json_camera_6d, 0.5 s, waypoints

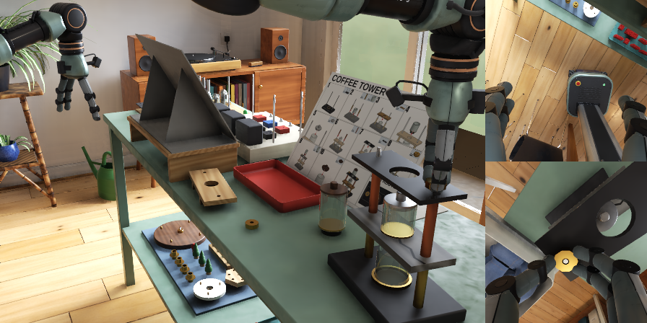R 283 24 717, 1 93 36, 32 -34 88, 19, tips 0 -21 145, 12 16 146, -12 14 146. L -428 -134 1292, 0 93 35, 77 22 -59, 126, tips 0 75 145, 12 -74 147, -12 -74 147. Base. Camera 525, 0 -93 -36
{"right": {"position": [0.283, 0.024, 0.717], "rotation": [-0.946, -0.108, 0.305, 0.324, -0.340, 0.883], "gripper": 0.019, "thumb": [0.000, -0.021, 0.145], "index": [0.012, 0.016, 0.146], "middle": [-0.012, 0.014, 0.146]}, "left": {"position": [-0.428, -0.134, 1.292], "rotation": [0.634, -0.275, 0.723, 0.773, 0.225, -0.593], "gripper": 0.126, "thumb": [0.000, 0.075, 0.145], "index": [0.012, -0.074, 0.147], "middle": [-0.012, -0.074, 0.147]}, "base": [0.000, 0.000, 0.000]}

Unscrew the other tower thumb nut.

{"right": {"position": [0.280, 0.024, 0.717], "rotation": [-0.720, 0.246, -0.649, -0.694, -0.258, 0.672], "gripper": 0.004, "thumb": [0.000, -0.001, 0.137], "index": [0.012, 0.000, 0.139], "middle": [-0.012, -0.003, 0.139]}, "left": {"position": [-0.428, -0.134, 1.292], "rotation": [0.634, -0.274, 0.723, 0.773, 0.225, -0.593], "gripper": 0.126, "thumb": [0.000, 0.075, 0.145], "index": [0.012, -0.074, 0.147], "middle": [-0.012, -0.074, 0.147]}, "base": [0.000, 0.000, 0.000]}
